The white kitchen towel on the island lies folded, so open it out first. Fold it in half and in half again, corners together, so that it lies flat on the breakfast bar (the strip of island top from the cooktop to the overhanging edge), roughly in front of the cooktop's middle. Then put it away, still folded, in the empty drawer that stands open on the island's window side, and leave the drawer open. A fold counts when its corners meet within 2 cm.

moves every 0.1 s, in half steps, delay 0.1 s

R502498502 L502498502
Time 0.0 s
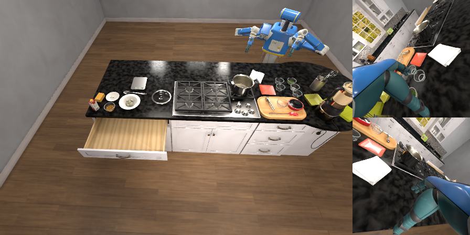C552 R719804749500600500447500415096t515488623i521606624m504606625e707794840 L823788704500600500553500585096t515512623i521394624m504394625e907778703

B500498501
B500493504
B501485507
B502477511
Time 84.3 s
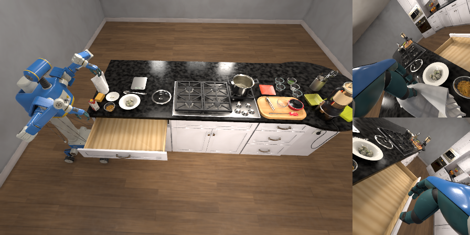C552 R300794473500600500600500498050t515514624i521579625m504579625e217776422 L306773588517598500402517501005t507467625i521450625m504445626e257766662

B502491500
B502490500
B502489500
B502490500
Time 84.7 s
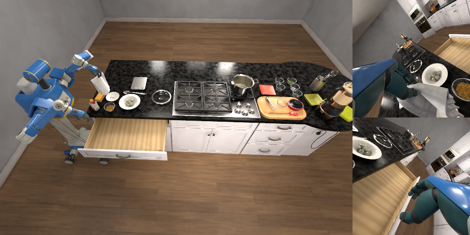C552 R300793470500600500600500498050t515514624i521579625m504579625e217776418 L306774585517598499402517501005t507467625i521450625m504445626e257766658

B502489500
B502489500
B503489500
B503489500
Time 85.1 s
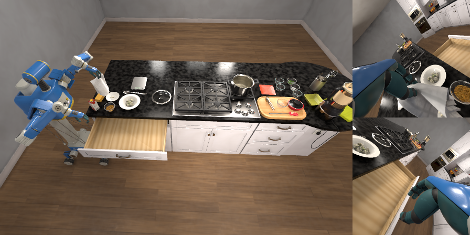C552 R301794465500600500600500498050t515514624i521579625m504579625e218776413 L307774580517598500402517501005t507467625i521450625m504445626e258766654

B502489500
B502489500
B502489500
B502489500
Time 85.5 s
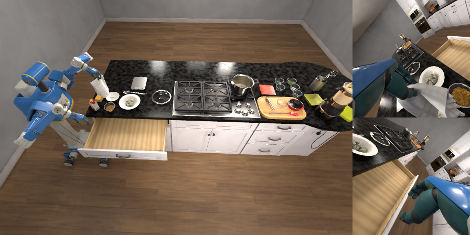C552 R302794460500600500600500498050t515514624i521579625m504579625e219776409 L308774575517598500402517501005t507467625i521450625m504445626e259766649

B502490500
B502491500
B502491500
B502492500
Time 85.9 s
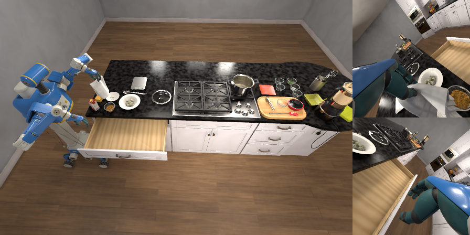C552 R303794456500600500600500498050t515514624i521579625m504579625e220776405 L309774571517598500402517501005t507467625i521450625m504445626e260766645

B502492500
B501493500
B501494500
B501495500
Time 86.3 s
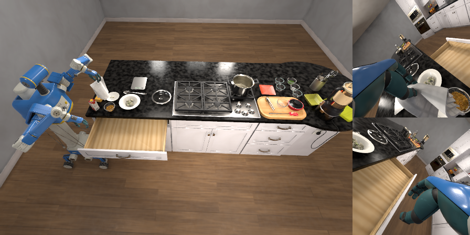C552 R304794453500600500600500498050t515514624i521579625m504579625e220776402 L310774568517598500402517501005t507467625i521450625m504445626e260766643

B501495500
B501496500
hold
B500499500
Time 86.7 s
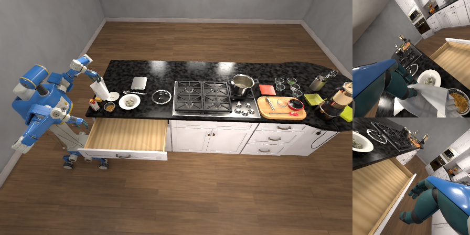C552 R304794451500600500600500498050t515514624i521579625m504579625e221776400 L310773566517598500402517501005t507467625i521450625m504445626e261766641

hold
hold
hold
hold
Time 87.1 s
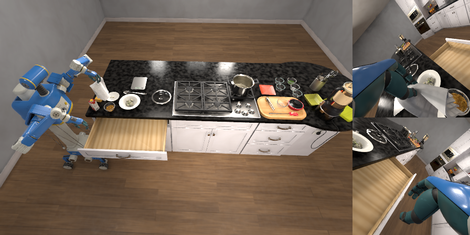C552 R304794451500600500600500498050t515514624i521579625m504579625e221776400 L310773566517598500402517501005t507467625i521450625m504445626e261766641

hold
hold
hold
hold
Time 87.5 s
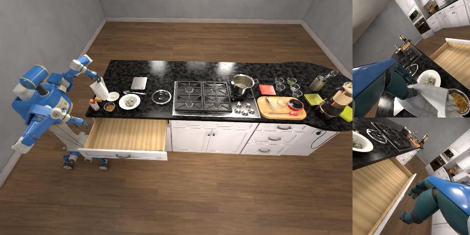C552 R304794451500600500600500498050t515514624i521579625m504579625e221776400 L310774566517598500402517501005t507467625i521450625m504445626e261766641

hold
hold
hold
hold
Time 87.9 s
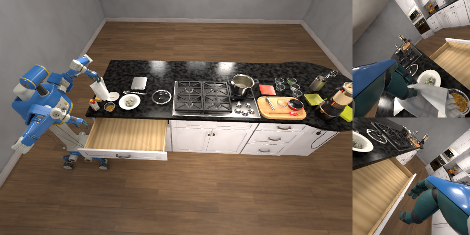C552 R304794451500600500600500498050t515514624i521579625m504579625e221776400 L310774566517598500402517501005t507467625i521450625m504445626e261766641

hold
hold
hold
hold
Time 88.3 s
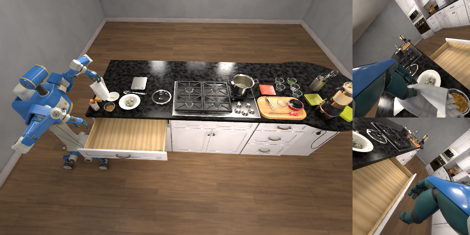C552 R304794451500600500600500498050t515514624i521579625m504579625e221776400 L310774566517598500402517501005t507467625i521450625m504445626e261766641

hold
hold
hold
hold
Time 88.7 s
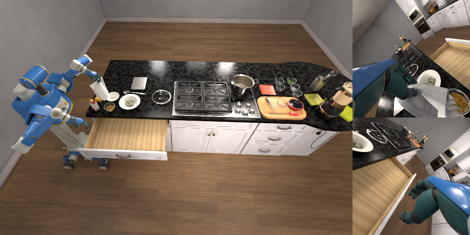C552 R304794451500600500600500498050t515514624i521579625m504579625e221776400 L310774566517598500402517501005t507467625i521450625m504445626e261766641

hold
hold
hold
hold
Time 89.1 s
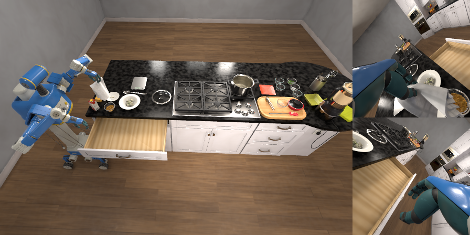C552 R304794451500600500600500498050t515514624i521579625m504579625e221776400 L310774566517598500402517501005t507467625i521450625m504445626e261766641

hold
hold
hold
B500497500
B498488499
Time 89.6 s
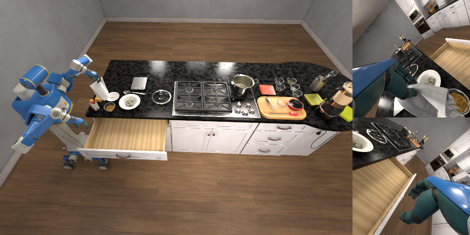C552 R304794451500600500600500498050t515514624i521579625m504579625e221776400 L310774566517598500402517501005t507467625i521450625m504445626e261766640

B496476499
B495463498
B494453498
B492444497
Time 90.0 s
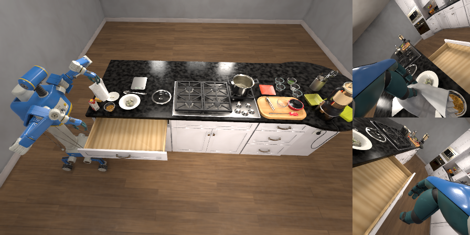C552 R302793442500600499600500497050t515514624i521579625m504579625e217775386 L308774557517598498402517501005t507467625i521450625m504445626e260766626

B491438497
B491433497
B491433497
B490434496
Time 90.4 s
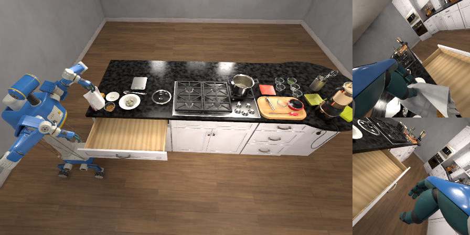C552 R297794412500600500600500496050t515514624i521579625m504579625e212776359 L305773527517598499402517502005t507467625i521450625m504445626e256766599

B491436496
B492440497
B493448497
B494458497
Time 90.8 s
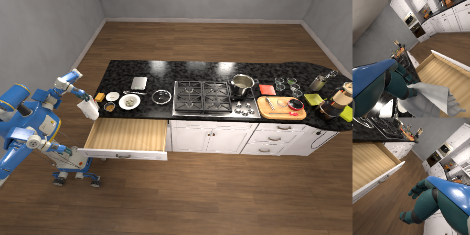C552 R292794386500600500600500496050t515514624i521579625m504579625e207776335 L300773500517598499402517503005t507467625i521450625m504445626e253767574

B495468498
B497481499
B500491500
B506490500
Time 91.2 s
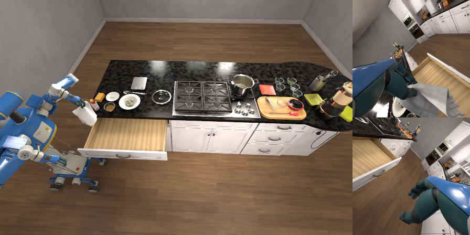C552 R289794372500600500600500495050t515514624i521579625m504579625e206776325 L298773487518598500402518504005t507467625i521450625m504445626e251767566

B514480500
B523466500
B529456501
B532450501
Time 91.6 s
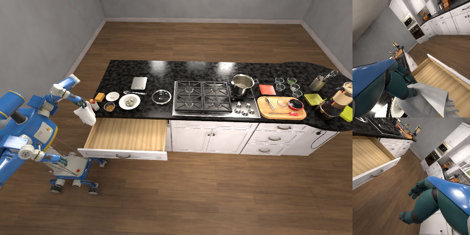C552 R295792368500600498600499495050t515514624i521579625m504579625e213776313 L304774483518598498402518503005t507467625i521450625m504445626e260766552

B532451500
B529456500
B523467500
B514480500
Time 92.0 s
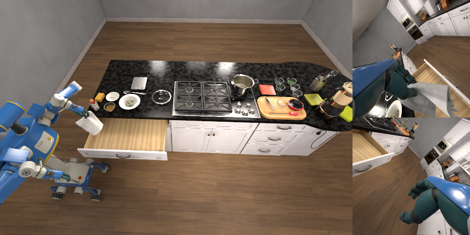C552 R308795342500600501600500495050t515514624i521579625m504579625e224776294 L317774457517599500402517504005t507467625i521450625m504445626e270766534

hold
hold
hold
hold
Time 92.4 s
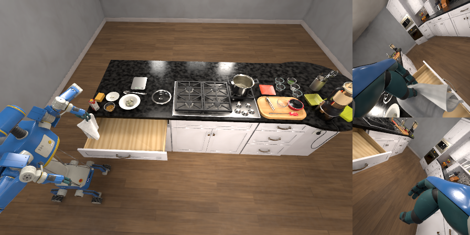C552 R309793342500600500600500495050t515514624i521579625m504579625e226776293 L319773457517598499402517503005t507467625i521450625m504445626e271767533

hold
hold
hold
hold
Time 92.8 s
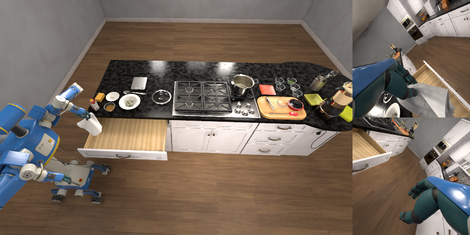C552 R310794341500600500600500495050t515514624i521579625m504579625e225776292 L319774456517598499402517504005t507467625i521450625m504445626e272766532

hold
hold
hold
hold
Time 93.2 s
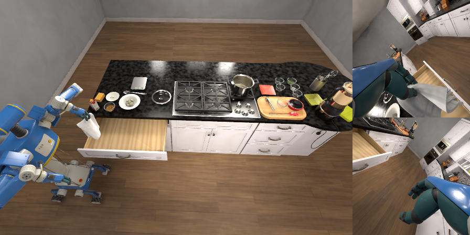C552 R310794341500600500600500495050t515514624i521579625m504579625e225776292 L319773456517598499402517504005t507467625i521450625m504445626e272766532

hold
hold
hold
hold
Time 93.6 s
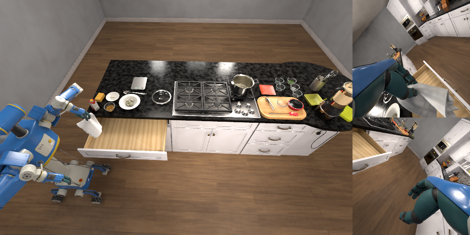C552 R310794341500600500600500495050t515514624i521579625m504579625e225776292 L319774456517598499402517504005t507467625i521450625m504445626e272766532

hold
hold
hold
hold
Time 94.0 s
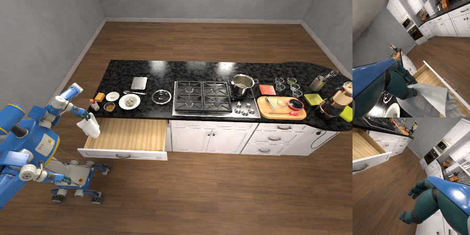C552 R310794341500600500600500495050t515514624i521579625m504579625e225776292 L319774456517598499402517504005t507467625i521450625m504445626e272766532

hold
hold
hold
hold
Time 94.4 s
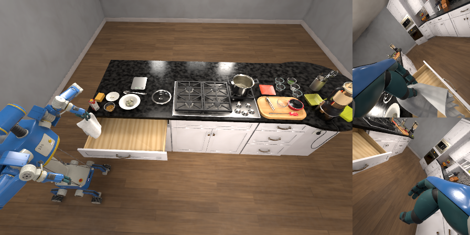C552 R310794341500600500600500495050t515514624i521579625m504579625e225776292 L319774456517598499402517504005t507467625i521450625m504445626e272766532

hold
hold
hold
hold
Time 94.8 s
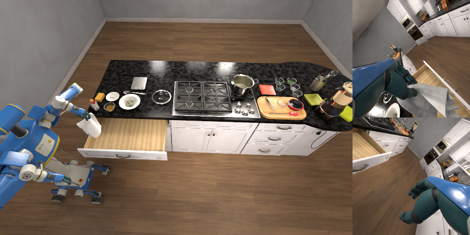C552 R310794341500600500600500495050t515514624i521579625m504579625e225776292 L319774456517598499402517504005t507467625i521450625m504445626e272766532

hold
hold
hold
hold
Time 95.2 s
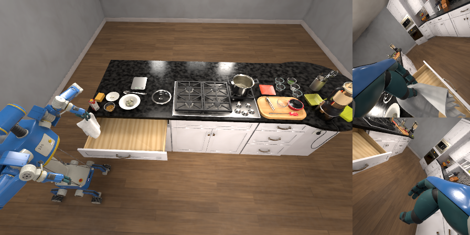C552 R310794341500600500600500495050t515514624i521579625m504579625e225776292 L319774456517598499402517504005t507467625i521450625m504445626e272766532

hold
hold
hold
hold
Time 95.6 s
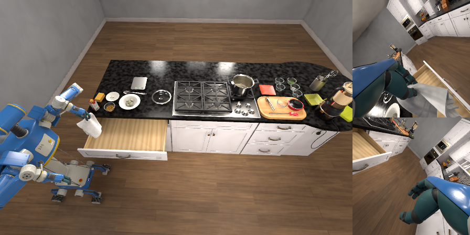C552 R310794341500600500600500495050t515514624i521579625m504579625e225776292 L319774456517598499402517504005t507467625i521450625m504445626e272766532

hold
hold
hold
hold
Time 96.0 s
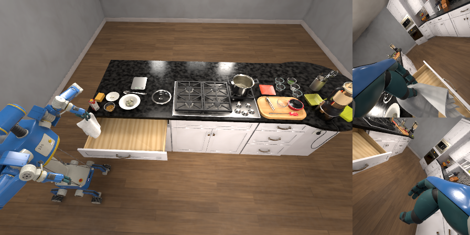C552 R310794341500600500600500495050t515514624i521579625m504579625e225776292 L319774456517598499402517504005t507467625i521450625m504445626e272766532

hold
hold
hold
hold
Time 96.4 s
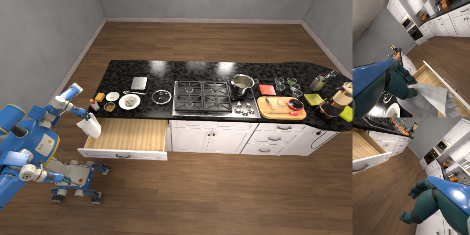C552 R310794341500600500600500495050t515514624i521579625m504579625e225776292 L319774456517598499402517504005t507467625i521450625m504445626e272766532

hold
hold
hold
hold
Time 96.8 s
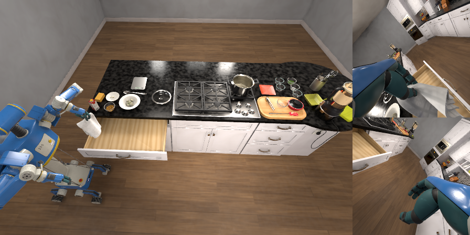C552 R310794341500600500600500495050t515514624i521579625m504579625e225776292 L319774456517598499402517504005t507467625i521450625m504445626e272766532

hold
hold
hold
hold
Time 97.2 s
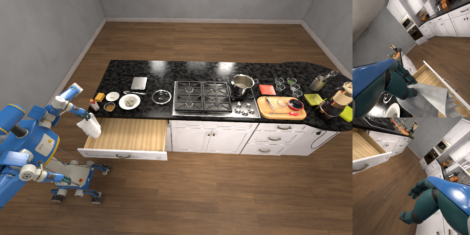C552 R310794341500600500600500495050t515514624i521579625m504579625e225776292 L319774456517598499402517504005t507467625i521450625m504445626e272766532

hold
hold
hold
hold
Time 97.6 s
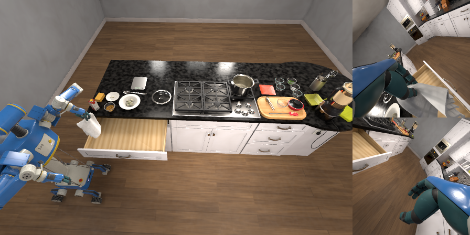C552 R310794341500600500600500495050t515514624i521579625m504579625e225776292 L319774456517598499402517504005t507467625i521450625m504445626e272766532

hold
hold
hold
hold
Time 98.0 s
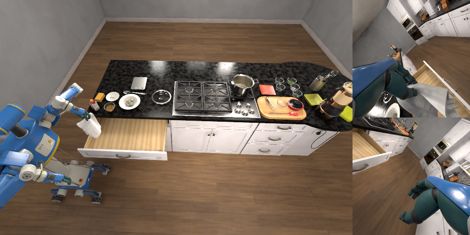C552 R310794341500600500600500495050t515514624i521579625m504579625e225776292 L319774456517598499402517504005t507467625i521450625m504445626e272766532

hold
hold
hold
hold
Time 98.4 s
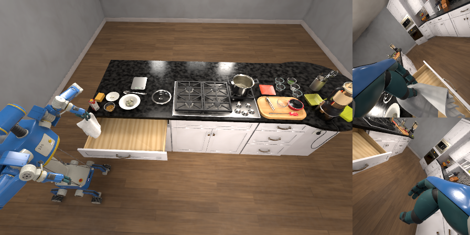C552 R310794341500600500600500495050t515514624i521579625m504579625e225776292 L319774456517598499402517504005t507467625i521450625m504445626e272766532

hold
L491534526500500502500
L483570552
L478594573500500504500
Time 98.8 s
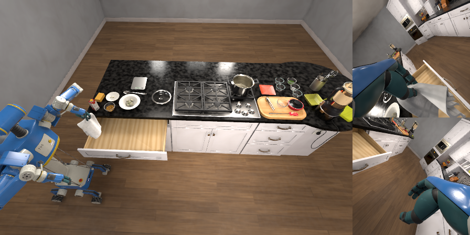C552 R310794341500600500600500495050t515514624i521579625m504579625e225776292 L318780460517599499401517504005t507467625i521450625m504445626e268770537

L478592577500500504500
L478592575500500506500
L478594571
L479592566500500504500
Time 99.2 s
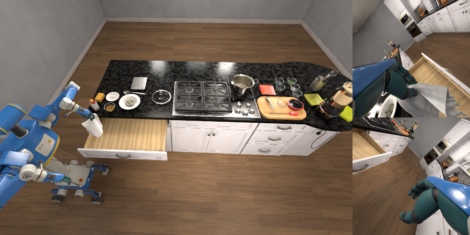C552 R310793342500600500600500495050t515514624i521579625m504579625e225776292 L314799474514599499401514504005t507467625i521450625m504445626e250776550

L479592566500500504500
L479594560500500506500
L481592552
L483594538500500504500
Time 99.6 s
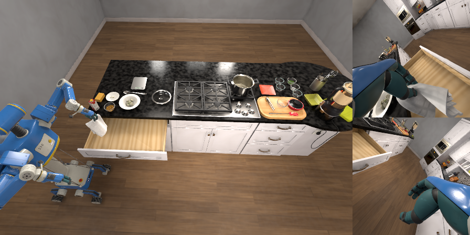C552 R309793342500600500600500495050t515514624i521579625m504579625e225776292 L310817486511599499401511504005t507468625i521450625m504445626e231773556

L487594528500500504500
L488596514500500504500
L490596508500500504500
L496590502500500504500
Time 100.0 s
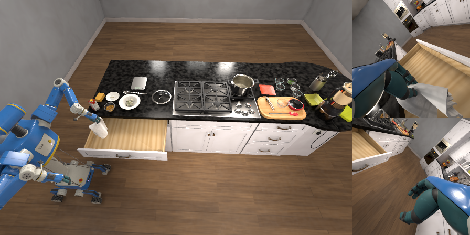C552 R310794341500600500600500495050t515514624i521579625m504579625e225776292 L308837490509600500400509505005t507468625i521450625m504445626e228775557

L508582500500500504500
L530572499
L548560499500498502500
L562552497500498502500
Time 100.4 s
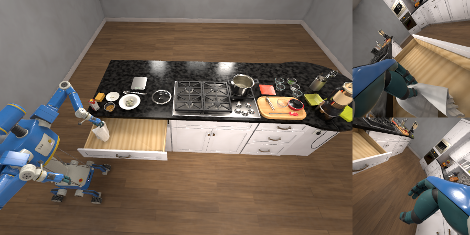C552 R310793342500600500600500495050t515514624i521579625m504579625e225776292 L313852490506600499400506504005t508468625i521451625m504445626e236787558

L570548496500500502500
L574550496500500502500e558562481
L572554496500500504500e558554477
L572558496502500506500e559556471
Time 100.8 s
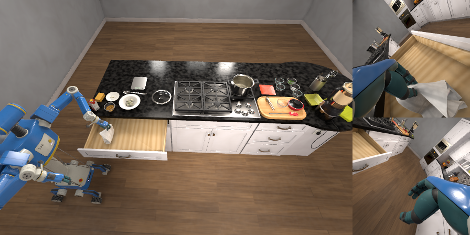C552 R310793342500600500600500495050t515514624i521579625m504579625e225775292 L327862489504600499400504504005t508468625i521451625m504445626e247800554

L572560496502500506500
L572560496500500506500
L570560496500500504500
L570556498500500502500
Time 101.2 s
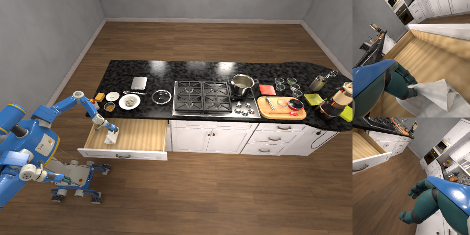C552 R310794341500600500600500495050t515514624i521579625m504579625e225776292 L341875488499600500400499505005t508468625i521451625m504445626e258810547

L570552498
L570552498
L568550497500500500500
L566544497
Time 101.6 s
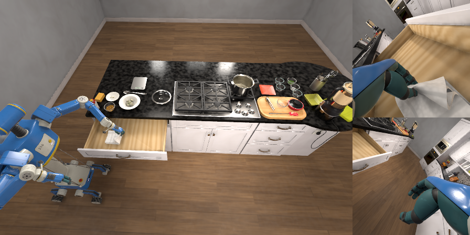C552 R310794341500600500600500495050t515514624i521579625m504579625e225776292 L355886488498600500400498505005t508468625i521451625m504445626e266819539

L564538497
L560530499
L556524499e539512451
L554520499
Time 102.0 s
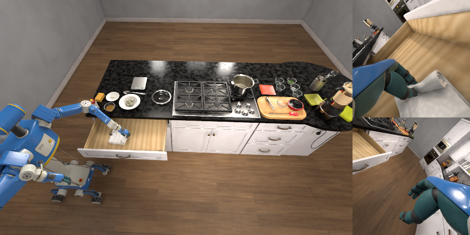C552 R310794341500600500600500495050t515514624i521579625m504579625e225776292 L367893487498600500400498505005t508468625i521451625m504445626e273823530

L550516497
L532512499
hold
L502502502
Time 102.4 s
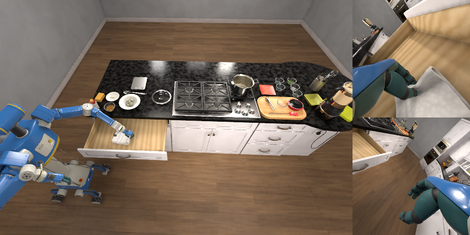C552 R309794341500600500600500495050t515514624i521579625m504579625e225776292 L374895487498600500400498505005t508468625i521450625m504445626e278824523

hold
hold
hold
L502502502500500504500t508484496i499505498m501506497
L508502502500500510500t507490498i500499499m500502498
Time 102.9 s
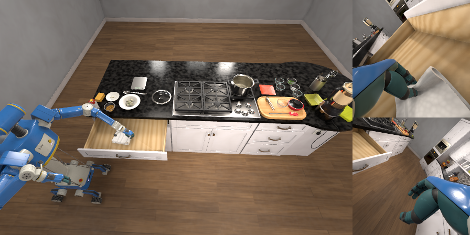C552 R309794341500600500600500495050t515514624i521579625m504579625e225776292 L374895487498600500400498505005t508468625i521450625m504445626e278824522

L512502502500500512500t507501499i500486501m500492499
L512504500500500512500t507498499i500491500m500496499
L512502500500498512500t506510499i500481499m500485499
L512500500500498514500t505504500i500492500m500493500
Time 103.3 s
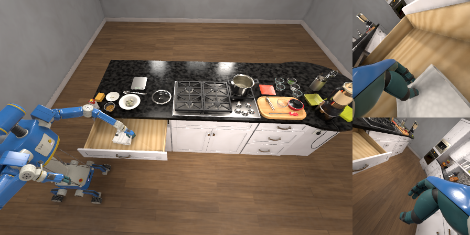C552 R310794341500600500600500495050t515514624i521579625m504579625e225776292 L377896487490600500401490505015t513469624i521440626m504439626e282823516

L512498500500500514500t504516500i500485500m500485500
L508494500500500512500t503516499i500492500m500491500
L496466500t502515499m500494500
L482434502502500502500t501509499
